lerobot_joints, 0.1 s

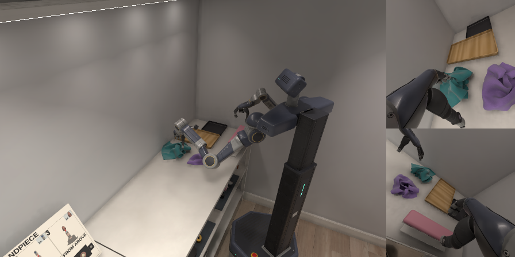R joints 20 66 -53 116 48 -107 41, 431 -32 287, 1 0 -100, 89 45 1, 61, tips 15 9 125, 24 85 125, 6 85 125, -10 40 66, -21 39 60. L joints 62 56 -47 74 64 -84 -36, 542 411 163, 0 -1 -100, -90 45 0, 96, tips 15 12 123, 21 -106 124, 4 -106 125, -13 -107 122, -28 -104 102. Torso joints 600. Base. Camera -753 1221 1179, 71 -49 -51, -56 -83 2
{"right_j1.pos": 20.0, "right_j2.pos": 66.4, "right_j3.pos": -52.6, "right_j4.pos": 115.8, "right_j5.pos": 48.1, "right_j6.pos": -107.1, "right_j7.pos": 40.5, "right_grip.pos": 63, "right_thumb_x.pos": 14.6, "right_thumb_y.pos": 8.9, "right_thumb_z.pos": 124.6, "right_index_x.pos": 24.0, "right_index_y.pos": 84.5, "right_index_z.pos": 124.9, "right_middle_x.pos": 6.2, "right_middle_y.pos": 84.6, "right_middle_z.pos": 125.1, "right_ring_x.pos": -10.0, "right_ring_y.pos": 40.0, "right_ring_z.pos": 66.1, "right_little_x.pos": -21.4, "right_little_y.pos": 38.9, "right_little_z.pos": 60.0, "left_j1.pos": 62.3, "left_j2.pos": 55.6, "left_j3.pos": -46.7, "left_j4.pos": 74.4, "left_j5.pos": 63.5, "left_j6.pos": -83.5, "left_j7.pos": -35.6, "left_grip.pos": 100, "left_thumb_x.pos": 15.0, "left_thumb_y.pos": 12.0, "left_thumb_z.pos": 123.1, "left_index_x.pos": 21.1, "left_index_y.pos": -105.7, "left_index_z.pos": 124.2, "left_middle_x.pos": 4.0, "left_middle_y.pos": -106.2, "left_middle_z.pos": 125.3, "left_ring_x.pos": -12.5, "left_ring_y.pos": -106.9, "left_ring_z.pos": 121.5, "left_little_x.pos": -28.1, "left_little_y.pos": -104.4, "left_little_z.pos": 102.2, "t1.pos": 600.4, "forward.pos": 0.0, "left.pos": 0.0, "turn_left.pos": 0.0}

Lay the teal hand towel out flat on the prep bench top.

{"right_j1.pos": 24.3, "right_j2.pos": 71.5, "right_j3.pos": -52.0, "right_j4.pos": 115.4, "right_j5.pos": 54.7, "right_j6.pos": -106.5, "right_j7.pos": 41.3, "right_grip.pos": 63, "right_thumb_x.pos": 14.6, "right_thumb_y.pos": 8.9, "right_thumb_z.pos": 124.6, "right_index_x.pos": 23.9, "right_index_y.pos": 84.8, "right_index_z.pos": 125.0, "right_middle_x.pos": 6.2, "right_middle_y.pos": 84.8, "right_middle_z.pos": 125.0, "right_ring_x.pos": -10.0, "right_ring_y.pos": 40.0, "right_ring_z.pos": 66.2, "right_little_x.pos": -21.2, "right_little_y.pos": 38.9, "right_little_z.pos": 60.0, "left_j1.pos": 59.4, "left_j2.pos": 60.0, "left_j3.pos": -45.2, "left_j4.pos": 65.3, "left_j5.pos": 62.3, "left_j6.pos": -79.7, "left_j7.pos": -35.2, "left_grip.pos": 100, "left_thumb_x.pos": 15.0, "left_thumb_y.pos": 12.0, "left_thumb_z.pos": 123.1, "left_index_x.pos": 21.1, "left_index_y.pos": -105.7, "left_index_z.pos": 124.2, "left_middle_x.pos": 4.0, "left_middle_y.pos": -106.2, "left_middle_z.pos": 125.3, "left_ring_x.pos": -12.5, "left_ring_y.pos": -106.9, "left_ring_z.pos": 121.5, "left_little_x.pos": -28.1, "left_little_y.pos": -104.4, "left_little_z.pos": 102.2, "t1.pos": 601.4, "forward.pos": -0.1, "left.pos": 0.1, "turn_left.pos": 0.0}
